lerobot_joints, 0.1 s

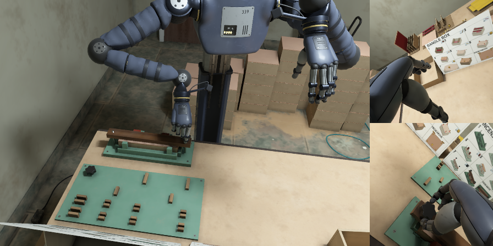R joints 41 65 -90 137 3 -75 93, 357 -220 105, 1 0 -100, 100 -9 1, 24, tips 16 20 125, 14 73 125, 6 44 71, -10 40 64, -21 40 57. L joints 78 14 -44 97 40 -115 51, 576 61 463, 0 0 -100, -100 0 0, 96, tips 15 12 123, 21 -106 124, 4 -106 125, -13 -107 122, -28 -104 102. Torso joints 793. Base. Camera 1207 -366 902, -75 13 -65, 14 99 3
{"right_j1.pos": 40.8, "right_j2.pos": 64.7, "right_j3.pos": -89.9, "right_j4.pos": 136.7, "right_j5.pos": 3.2, "right_j6.pos": -75.1, "right_j7.pos": 93.0, "right_grip.pos": 25, "right_thumb_x.pos": 15.5, "right_thumb_y.pos": 19.8, "right_thumb_z.pos": 124.7, "right_index_x.pos": 14.2, "right_index_y.pos": 73.4, "right_index_z.pos": 125.0, "right_middle_x.pos": 6.3, "right_middle_y.pos": 43.7, "right_middle_z.pos": 70.8, "right_ring_x.pos": -9.5, "right_ring_y.pos": 39.7, "right_ring_z.pos": 63.5, "right_little_x.pos": -20.6, "right_little_y.pos": 39.6, "right_little_z.pos": 57.2, "left_j1.pos": 77.5, "left_j2.pos": 13.9, "left_j3.pos": -44.3, "left_j4.pos": 96.9, "left_j5.pos": 40.2, "left_j6.pos": -115.1, "left_j7.pos": 50.9, "left_grip.pos": 100, "left_thumb_x.pos": 15.1, "left_thumb_y.pos": 12.0, "left_thumb_z.pos": 123.1, "left_index_x.pos": 21.1, "left_index_y.pos": -105.7, "left_index_z.pos": 124.2, "left_middle_x.pos": 4.0, "left_middle_y.pos": -106.2, "left_middle_z.pos": 125.3, "left_ring_x.pos": -12.5, "left_ring_y.pos": -106.9, "left_ring_z.pos": 121.5, "left_little_x.pos": -28.1, "left_little_y.pos": -104.4, "left_little_z.pos": 102.2, "t1.pos": 792.9, "forward.pos": 0.0, "left.pos": 0.0, "turn_left.pos": 0.0}

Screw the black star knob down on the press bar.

{"right_j1.pos": 40.8, "right_j2.pos": 64.7, "right_j3.pos": -89.9, "right_j4.pos": 136.7, "right_j5.pos": 3.3, "right_j6.pos": -75.1, "right_j7.pos": 93.0, "right_grip.pos": 28, "right_thumb_x.pos": 4.5, "right_thumb_y.pos": 18.8, "right_thumb_z.pos": 124.7, "right_index_x.pos": 24.2, "right_index_y.pos": 74.4, "right_index_z.pos": 125.0, "right_middle_x.pos": 6.2, "right_middle_y.pos": 43.7, "right_middle_z.pos": 70.9, "right_ring_x.pos": -9.6, "right_ring_y.pos": 39.7, "right_ring_z.pos": 63.6, "right_little_x.pos": -20.3, "right_little_y.pos": 39.7, "right_little_z.pos": 57.2, "left_j1.pos": 77.5, "left_j2.pos": 13.9, "left_j3.pos": -44.3, "left_j4.pos": 96.9, "left_j5.pos": 40.2, "left_j6.pos": -115.1, "left_j7.pos": 50.9, "left_grip.pos": 100, "left_thumb_x.pos": 15.1, "left_thumb_y.pos": 12.0, "left_thumb_z.pos": 123.1, "left_index_x.pos": 21.1, "left_index_y.pos": -105.7, "left_index_z.pos": 124.2, "left_middle_x.pos": 4.0, "left_middle_y.pos": -106.2, "left_middle_z.pos": 125.3, "left_ring_x.pos": -12.6, "left_ring_y.pos": -106.9, "left_ring_z.pos": 121.5, "left_little_x.pos": -28.2, "left_little_y.pos": -104.4, "left_little_z.pos": 102.2, "t1.pos": 792.9, "forward.pos": 0.1, "left.pos": 0.0, "turn_left.pos": 0.0}
